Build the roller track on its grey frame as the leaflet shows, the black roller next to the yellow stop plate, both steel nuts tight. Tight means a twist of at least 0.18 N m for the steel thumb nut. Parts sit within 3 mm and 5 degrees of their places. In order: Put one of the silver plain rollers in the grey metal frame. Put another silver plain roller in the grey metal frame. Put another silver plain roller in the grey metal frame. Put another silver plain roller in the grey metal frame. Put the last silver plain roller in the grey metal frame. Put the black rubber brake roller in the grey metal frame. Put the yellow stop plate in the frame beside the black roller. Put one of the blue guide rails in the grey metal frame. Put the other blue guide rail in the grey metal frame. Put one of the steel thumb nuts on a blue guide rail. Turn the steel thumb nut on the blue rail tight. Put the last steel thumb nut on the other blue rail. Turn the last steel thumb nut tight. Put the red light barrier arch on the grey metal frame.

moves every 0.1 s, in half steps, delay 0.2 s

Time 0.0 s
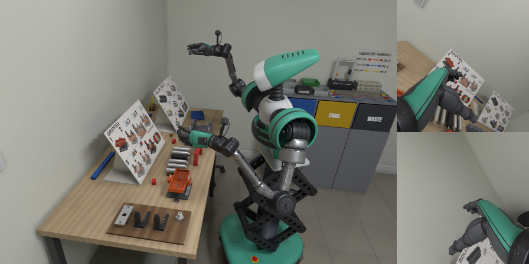C527 R490583666403524493490489599096t515488623i521606624m504606625r487607622l472604602e569644684 L497639525476510597597502524096t515512623i521394624m504394625r487393622l472396602e591697471

hold
Rm500498500
Ri498500500m500481499r500489501l500498501
Ri496500500m500456485r500458494l502476507
Ri495500500m502445462r502437467l506446496
Rm502458456r503449447l507439468
Ri498500500m502482469r502476456l505461455
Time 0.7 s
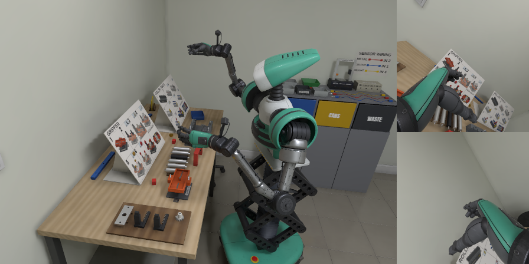C527 R490583666403524493490489599081t515488623i517606624m504562610r488563614l474577609e569644684 L497639525476510597597502524096t515512623i521394624m504394625r487393622l472396602e591697471

Rr501496479l501489465
Rm500499494l500501483
Rm500500495r500500498
R502494501r500501496l501500497 L500494500e502492497
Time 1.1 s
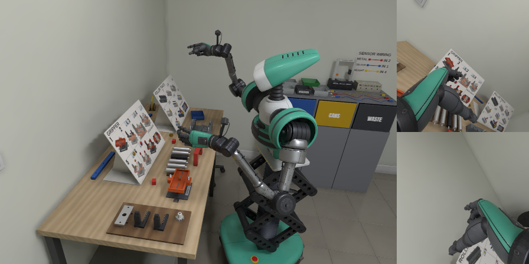C527 R490583666403524493490489599072t515488623i516605624m506544578r490539570l478539563e569644684 L497639525476510597597502524096t515512623i521394624m504394625r487393622l472396602e591697471

R504480500e490490497 L502480501e503476490
R504462500r500500498e485476494 L504460500499500502500e508456486
R505448499499500502500r500500499e484462493 L504446500e506442485
R503438499e490450494 L503438499e502436485
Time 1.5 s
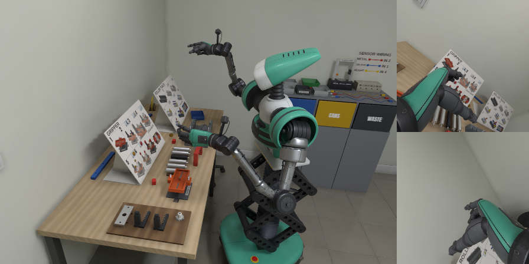C527 R490579666403524493490489599072t515488623i516605624m506544574r490540567l479539560e568642683 L497635525476510597597503523096t515512623i521394624m504394625r487393622l472396602e591693470

R501444498e490454494 L501444498e503440488
R498452499e488460493 L498452499e505444491
R497460498e487470490 L497460501e510448494
R496458500e482470487 L497460501e510448494
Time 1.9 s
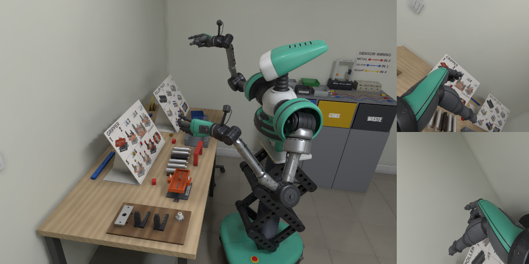C527 R491568666403523493490489599072t515488623i516605624m506544574r490540566l479539560e566632682 L498624525476511597597503523096t515512623i521394624m504394625r487393622l472396602e592680467

R497458498e474474482 L500456500e509446493
R498462499e467482473 L498462499e511448493
R497474498501500498500e460498465 L498476499501500498500e517454494
Re462512466 Le515474495
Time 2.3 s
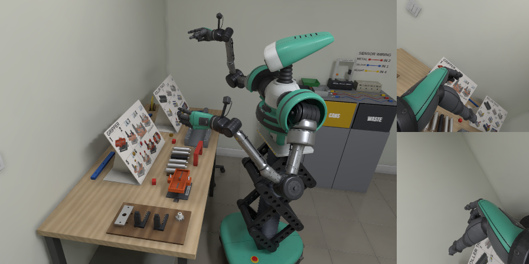C527 R491559666403523493490489599072t515488623i516605624m506544574r490540566l479539560e561627678 L498615525476510597597503523096t515512623i521394624m504394625r487393622l472396602e593670466

R497500498
hold
hold
hold
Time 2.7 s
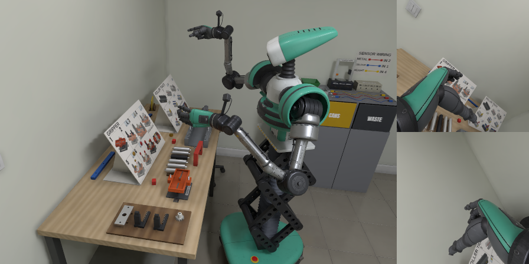C527 R490559666403524493490489599072t515488623i516605624m506544574r490540566l479539560e556629674 L497615525477510597597502523096t515512623i521394624m504394625r487393622l472396602e595666465

R494512490508490498500t500501500i500499500
R488530477517480494500t500506502i500494502
R479552464528468491500t500512501i500489501
R476564455537462489500t500515501i500485501
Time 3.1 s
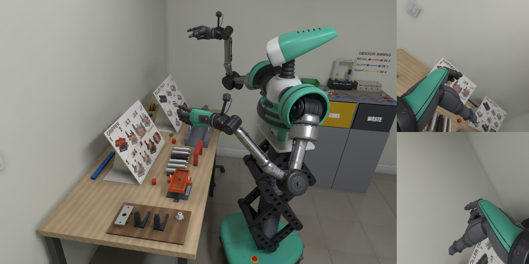C527 R489561664404526488483484597069t515489623i516604624m506544574r490540566l479539560e557632673 L497614525476510597597502523096t515512623i521394624m504394625r487393622l472396602e595666465

R471576450541456490500i500488500
R472578446543456491500t500510500i500490500
R473582444545456492500t500512500i500488500
R475584441546456493500t500513500i500488500
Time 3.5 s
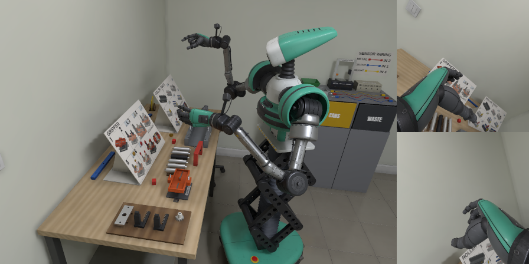C527 R484576653412538471456462581045t515505625i516587626m506544574r490540566l479539560e562647667 L497614525476510597597502523096t515512623i521394624m504394625r487393622l472396602e595666465

R478588440547456495500t500510500i500489500
R479592438548456498500t500509500
R481594438548458501500t500508500i500495500
R482596436547460503500t500499499
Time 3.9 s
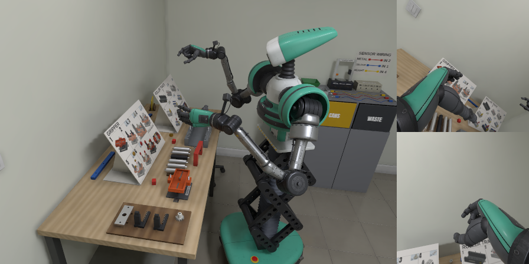C527 R480594641425553461434442548025t515518625i516574626m506544574r490540566l479539560e572658663 L497614525476510597597502523096t515512623i521394624m504394625r487393622l472396602e595666465

R487598436546462504500t500506498i500489498m500500498r500500498l500500498
R490600436546462504500t500500499i499499500m501500500r500501500l500500499
R493602438547464507500t500508499i500494499m500500499r500500499e553494517
R496602437547466507500t500499501i500503501m500500501r500500501l500500501
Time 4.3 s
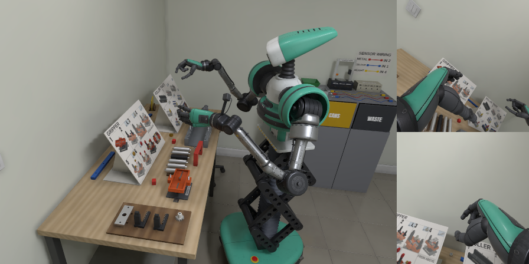C527 R477614628434564461428431509016t515524623i516566625m506544573r490540565l479539559e583661662 L497614525476510597597502523096t515512623i521394624m504394625r487393622l472396602e595666465

R499604439547466507500t500501500i500497499
R501604440547466507500t500498501i500503500m500500501
R503606441546466509500i499502500
R505604440544466508500
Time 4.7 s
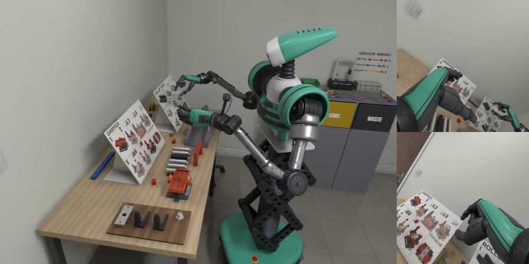C527 R477635616438572468435431469015t515525624i516567625m506543574r490540566l479539559e591658667 L497614525476510597597502523096t515512623i521394624m504394625r487393622l472396602e595666465

R508606444544466508500
R509606445544466508500
R513608447543466509500
R515606448543466509500
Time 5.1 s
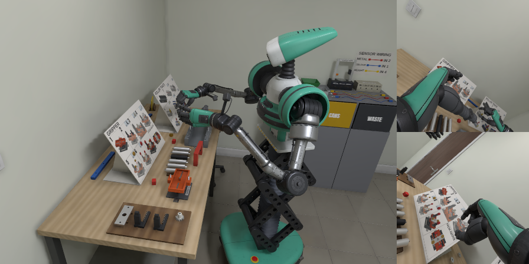C527 R478657605440577477450442436017t515524624i515569625m506544574r490540566l479539560e590651673 L497614525476510597597502523096t515512623i521394624m504394625r487393622l472396602e595666465

R515608451543466509500
R514606453542466508500e460496497
R514598457539466509500e464506490
R514586462533470508500
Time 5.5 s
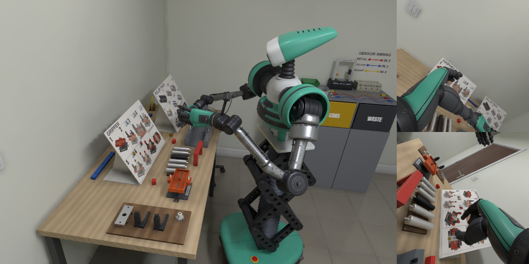C527 R481679596439578487471462412017t515524624i515569625m506544574r490540566l479539560e583647675 L497614525476510597597502524096t515512623i521394624m504394625r487393622l472396602e595666465

R512566472525476505500
R509546482517484503500
R505524491511490502500
R502510497
